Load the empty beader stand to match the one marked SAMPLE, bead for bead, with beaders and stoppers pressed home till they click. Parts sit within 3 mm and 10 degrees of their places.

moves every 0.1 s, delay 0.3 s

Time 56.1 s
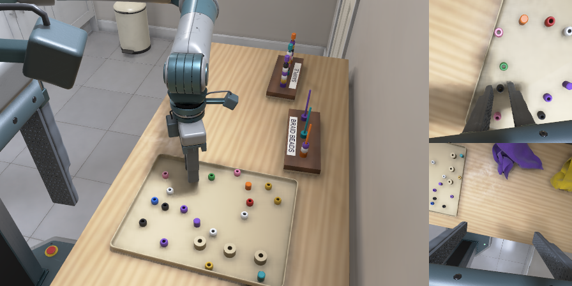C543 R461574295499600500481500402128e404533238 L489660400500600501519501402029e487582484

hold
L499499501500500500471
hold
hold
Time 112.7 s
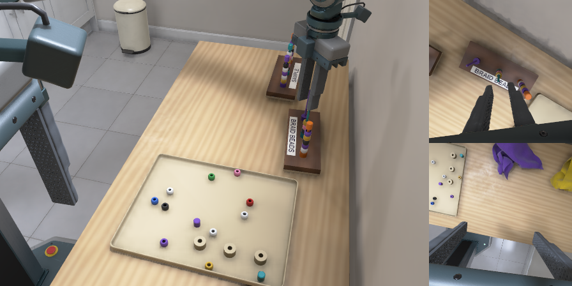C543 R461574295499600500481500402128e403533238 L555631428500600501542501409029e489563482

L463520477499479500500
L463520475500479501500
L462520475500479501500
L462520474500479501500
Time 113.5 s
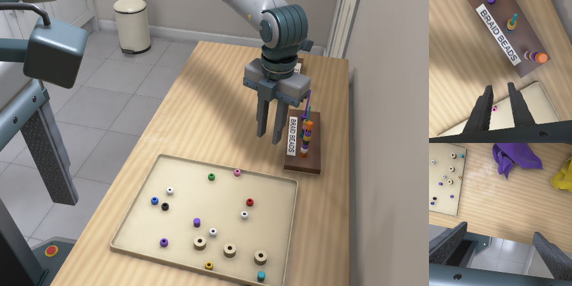C543 R461574295499600500481500402128e403533238 L531644412500600501580500440029e488571485

L473516483500484501500
L484509489500491501500
L492503495499496500500
hold
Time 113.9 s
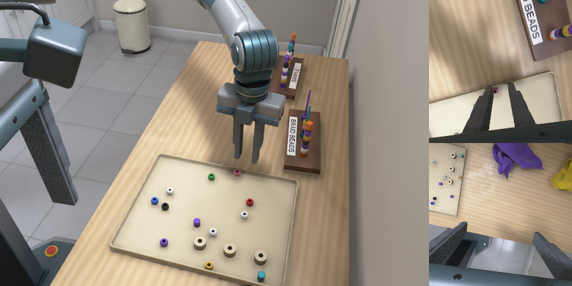C543 R461574295499600500481500402128e403533238 L518652403500600501593500463029e489576482

hold
hold
hold
hold
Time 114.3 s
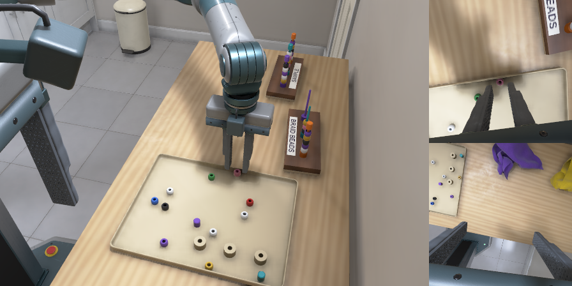C543 R461574295499600500481500402128e403533238 L514655400500600500596500471029e489578481

hold
L500500501
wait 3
L499505501
L499512501
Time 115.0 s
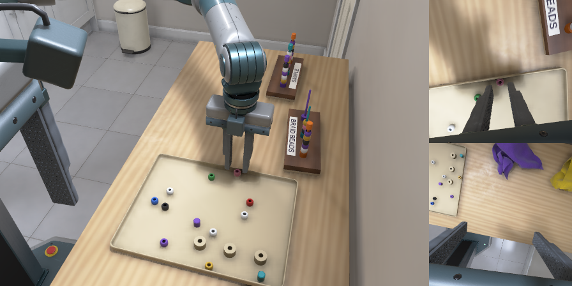C543 R461574295499600500481500402128e403533238 L514655400500600500596500471029e489578481

L498517501
L499517501500500500500
L499513501
L499508501
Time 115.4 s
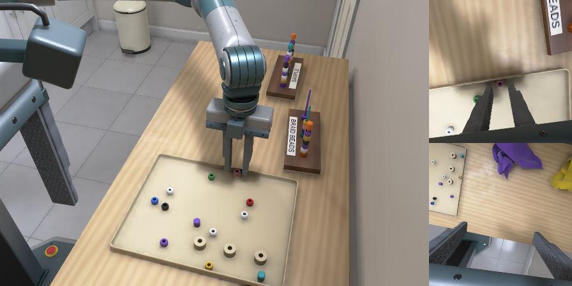C543 R461574295499600500481500402128e403533238 L514657400500600500596500471029e489579481

L499503501
hold
hold
L500500501500500500471
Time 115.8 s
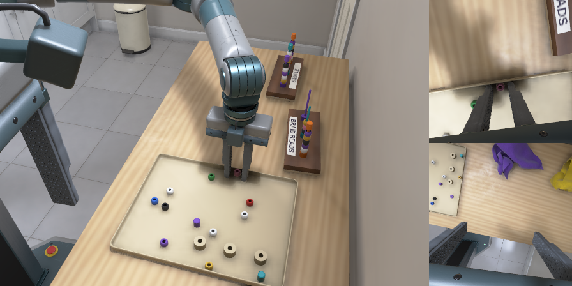C543 R461574295499600500481500402128e403533238 L514662400500600500596500471029e489582480

hold
hold
L499499501
hold
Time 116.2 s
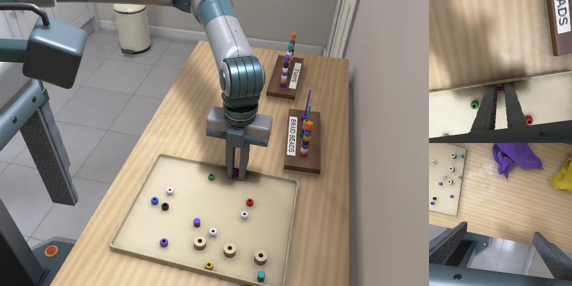C543 R461574295499600500481500402128e403533238 L514662400500600500596500471015e488582480

hold
L499489501
L500478501
L508466506
L516462511
L526460519
L531462524e500476506
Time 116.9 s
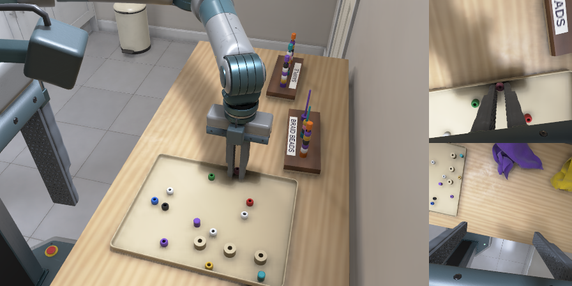C543 R461574295499600500481500402128e403533238 L514659400500600500596500471015e489580481

L536461527
L538462528
L539462528
L540465529
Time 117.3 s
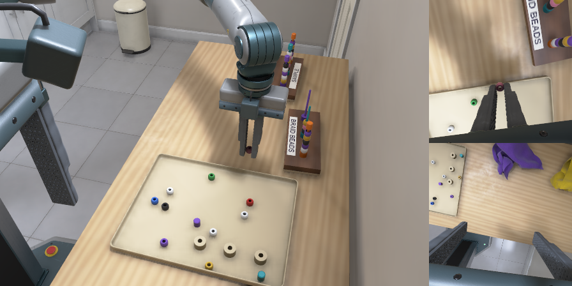C543 R461574295499600500481500402128e403533238 L522646405500600500596500471015e489573483

L542471530
L543477531
L546485533
L546490533
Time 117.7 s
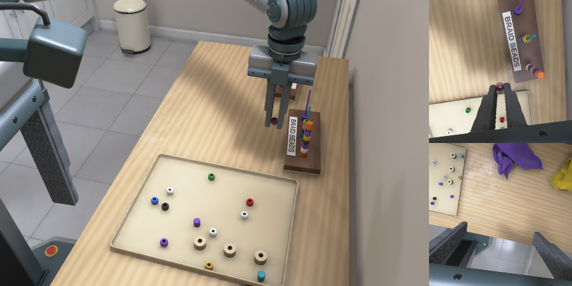C543 R461574295499600500481500402128e403533238 L536633415499600500596501471015e488565485

L535495526
L520498516
L508499507
hold
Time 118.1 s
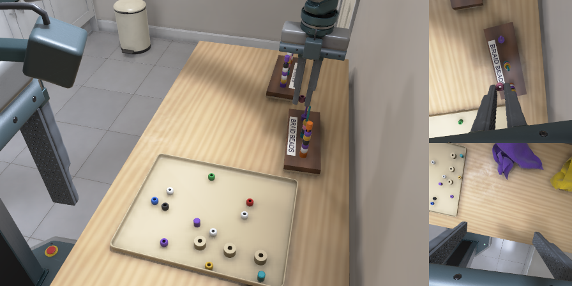C543 R461574295499600500481500402128e403533238 L553627426499600500596501471015e489562482

L499499501
hold
hold
hold
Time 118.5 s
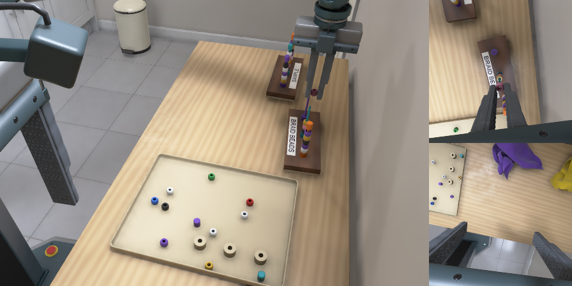C543 R461574295499600500481500402128e403533238 L559626430500600500596500471015e490562480

hold
L498502500
L498506499
L497512497
L496516496
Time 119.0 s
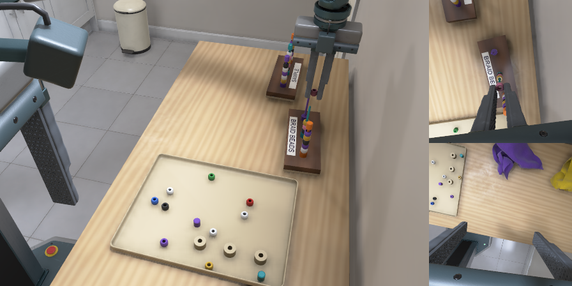C543 R461574295499600500481500402128e403533238 L558626430500600500596500471015e490562480

L496518497
L497518499
L498520500
L499522501
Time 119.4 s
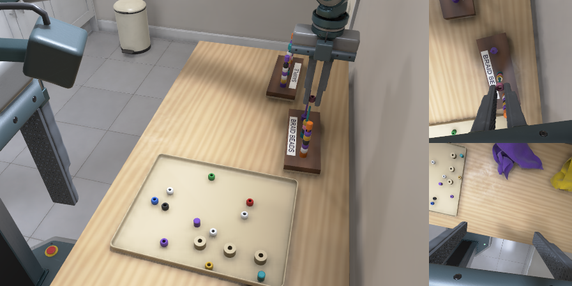C543 R461574295499600500481500402128e403533238 L558631428500600500596500471015e490564480

L499523501
L499521501
L499516500
L500509500500500500515
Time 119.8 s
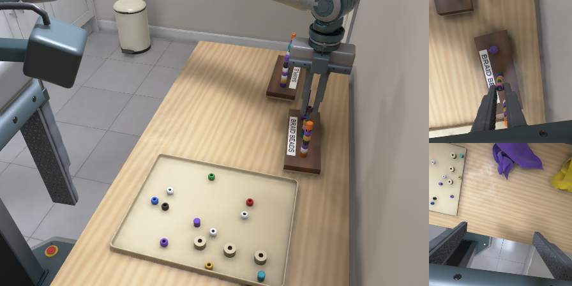C543 R461574295499600500481500402128e403533238 L558638428500600500596500471015e490568480

hold
hold
hold
hold
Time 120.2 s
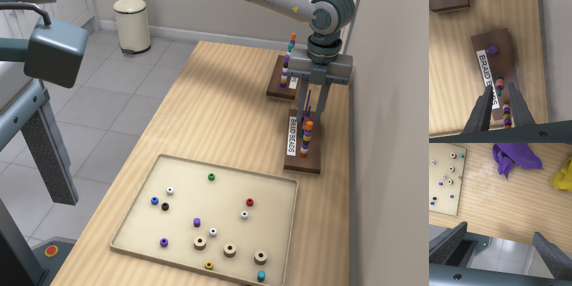C543 R461574295499600500481500402128e403533238 L558644428500600500596501471030e490571479

hold
L498494500
L498487500
L498473500
L497463499
L491461490500502500500
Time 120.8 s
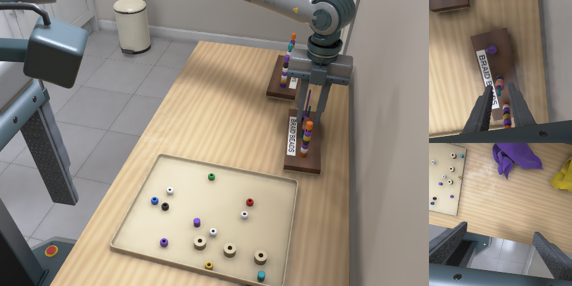C543 R461574295499600500481500402128e403533238 L558643428500600500596501471030e490571479

L483468479500504500500
L475481465500507500500
L469494456500509500500
L466506451500510500500
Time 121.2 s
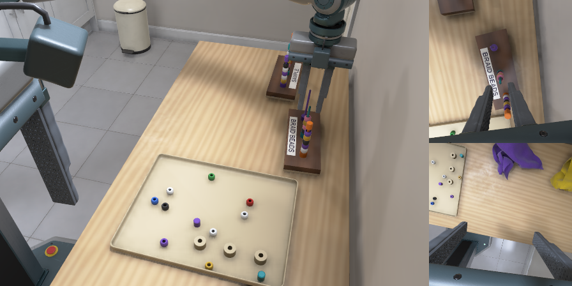C543 R461574295499600500481500402128e403533238 L556632426500600500595500470030e490566480

L465514450500510500500
L465521452500509501500
L465526453500509501500e505512477
L465529454499509501500
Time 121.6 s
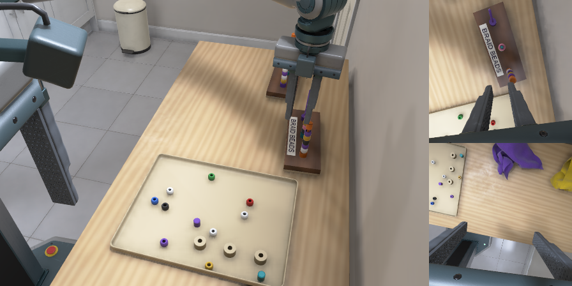C543 R461574295499600500481500402128e403533238 L546630411500600501592500460030e491564477

L466529454499509500500
L468528455499509500500
L468527455499509500500
L468528456499509500500
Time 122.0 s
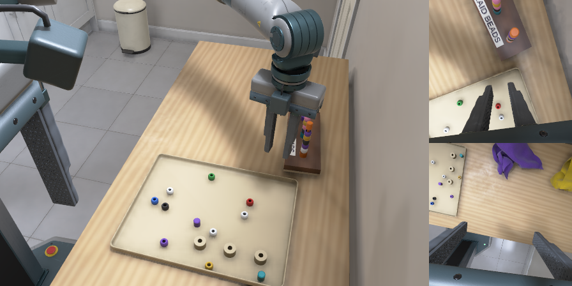C543 R461574295499600500481500402128e403533238 L533640394500600501587501450030e492568469

L469528458500509500500
L476521469500507500500
L485511481
hold
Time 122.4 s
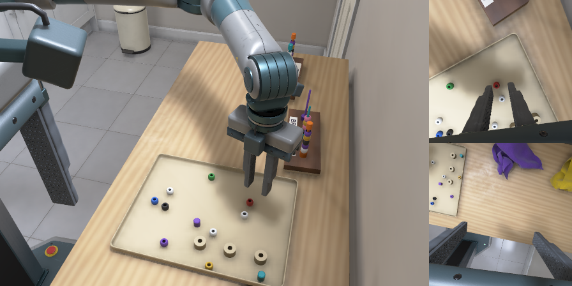C543 R461574295499600500481500402128e403533238 L522650378500600500581500441030e494574459

L497501499
hold
hold
hold
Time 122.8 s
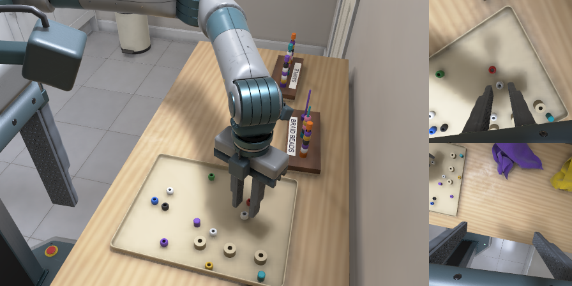C543 R461574295499600500481500402128e404533238 L517654371500600501578500437030e494577452

L499505502
L499511502
L500516503
L500516502
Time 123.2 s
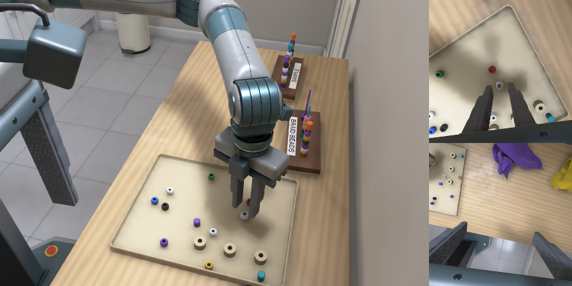C543 R461574295499600500481500402128e404533238 L517655371500600500578500437030e494578452

L500513501
L499509501
L499504501
hold
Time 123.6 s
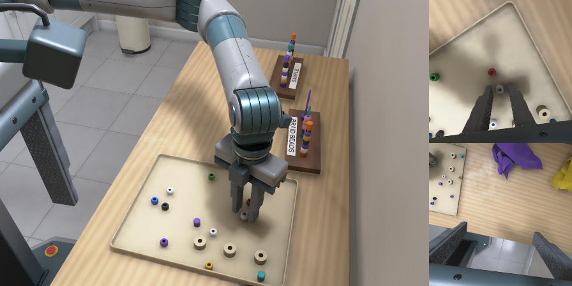C543 R461574295499600500481500402128e404533238 L517660372500600501578500437030e493580452

hold
L499499501500500500470
hold
hold
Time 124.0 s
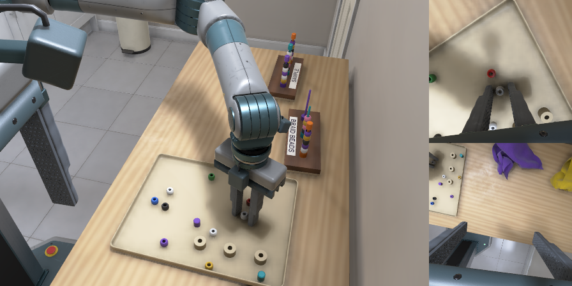C543 R461574295499600500481500402128e403533238 L517662372500600500578500437030e493582452

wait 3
L499489501
L500478503
L505468510500499500500
L512464520500497500500
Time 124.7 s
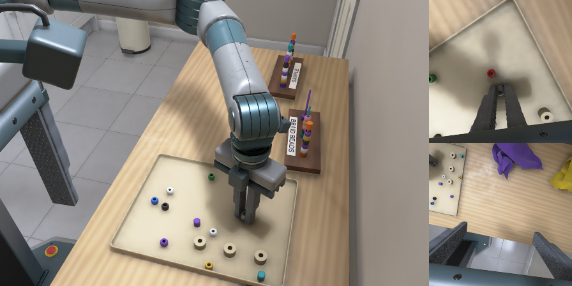C543 R461574295499600500481500402128e404533238 L517662372500600501578500437014e493582452

L520463533500495500500
L526463543500493500500
L529465548500492500500
L530465549500492501500
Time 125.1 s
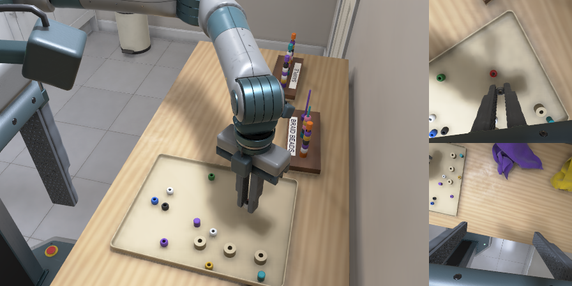C543 R461574295499600500481500402128e404533238 L519653374500600501578500438014e494577455

L531465548500492500500
L532465548500492500500
L532470550500491500500
L533475552500491500500
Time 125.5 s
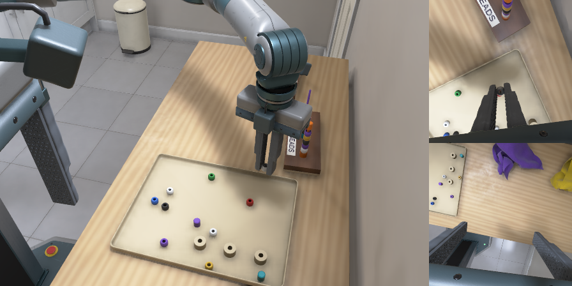C543 R461574295499600500481500402128e404533238 L529641389500600500584500445014e493570466

L534484555500491500500
L536490556501491499500
L536495557501491499500
L534496553501491499500
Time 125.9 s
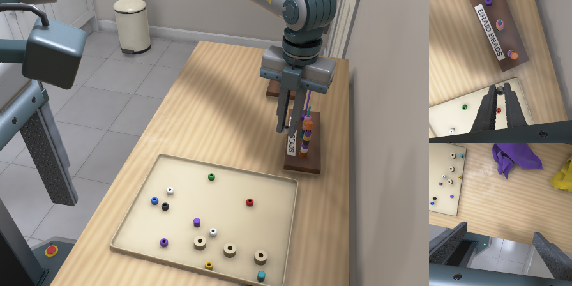C543 R461574295499600500481500402128e403533238 L541630406499600500589501455014e491564475

L524497540500493499500
L514497524
hold
hold
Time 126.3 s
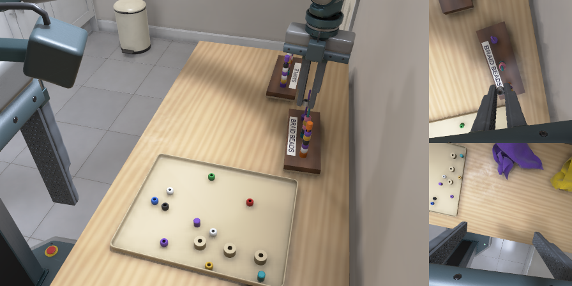C543 R461574295499600500481500402128e403533238 L555627425499600500594501465014e490563480

L499499500
hold
hold
L499502500
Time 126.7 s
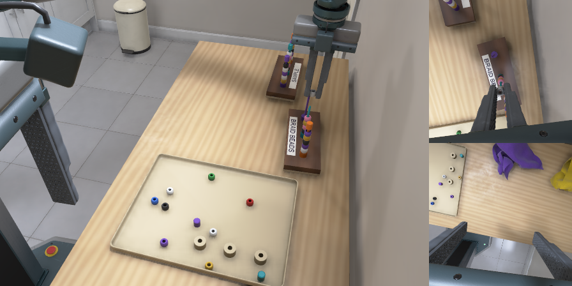C543 R461574295499600500481500402128e403533238 L559627431500600500595500468014e489563481

L498505499
L498511497
L497515496
L498517497
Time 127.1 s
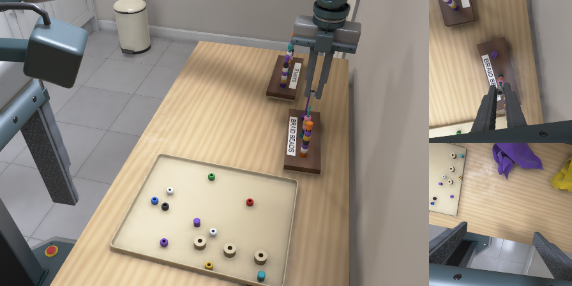C543 R461574295499600500481500402128e403533238 L559627431500600500595500468014e489563481

L498517499
L499521500
L498524501
L498520502
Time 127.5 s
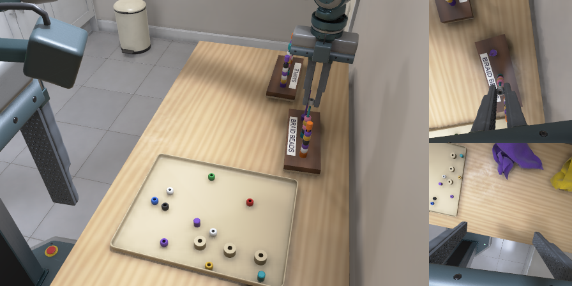C543 R461574295499600500481500402128e403533238 L558633430500600500595500468014e490565481

L499512502500500500515
L499505501
hold
hold
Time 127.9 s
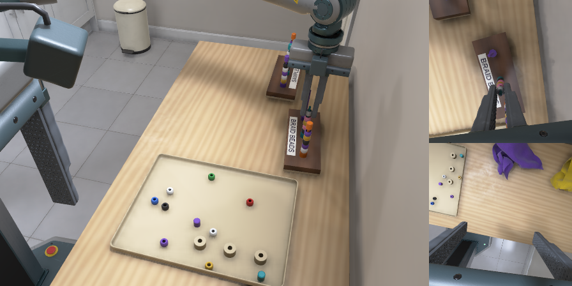C543 R461574295499600500481500402128e403533238 L558640430500600500595500468014e490570481

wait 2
L499495501
L499489500
L499479500
L497472497
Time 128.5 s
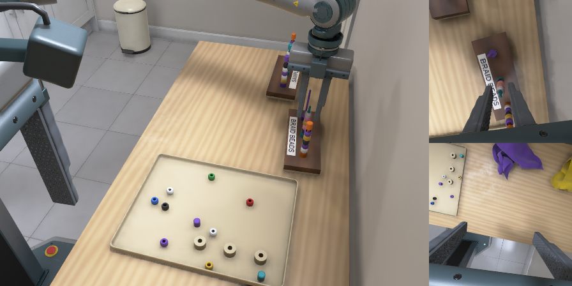C543 R461574295499600500481500402128e403533238 L558641430500600500595500468029e490570481

L493470486
L489473471
L483483455500499500500
L480493446e508493470
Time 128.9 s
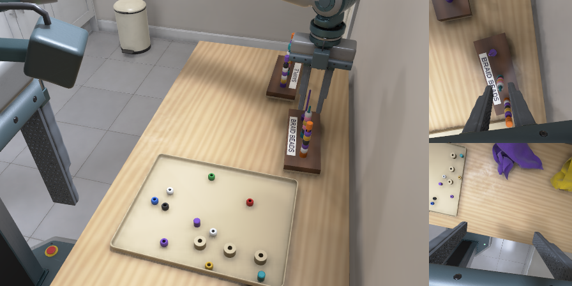C543 R461574295499600500481500402128e403533238 L558634430500600500595500468029e490568481

L477501441e509498466
L477505441
L476511442500499500500
L476516444
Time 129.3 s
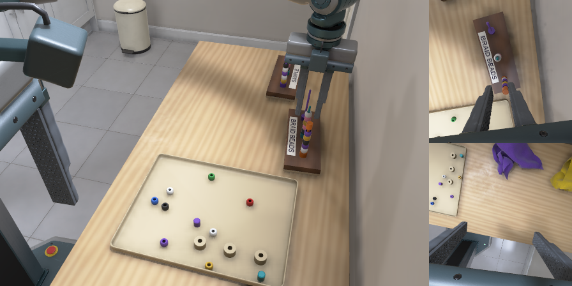C543 R461574295499600500481500402128e403533238 L552629414500600500595500469029e491564475

L476519444
L476521444
L476521444
L477521444
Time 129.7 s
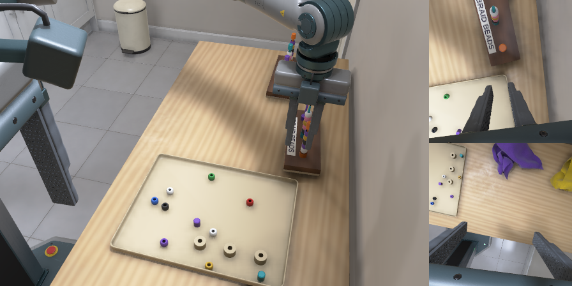C543 R461574295499600500481500402128e403533238 L544633393500600501595500470029e493565463

L478520443499499500500
L477520442
L477520443
L478520444
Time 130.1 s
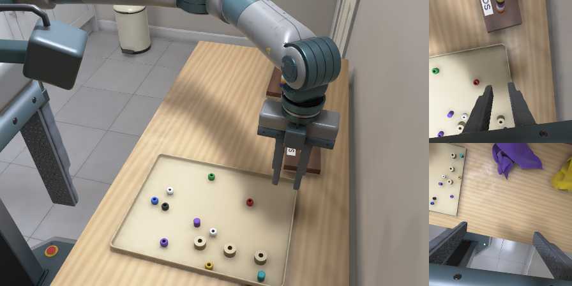C543 R461574295499600500481500402128e403533238 L536641373500600501595501470029e494569449

L478520444500499499500
L479518447
L484512461
L491507478
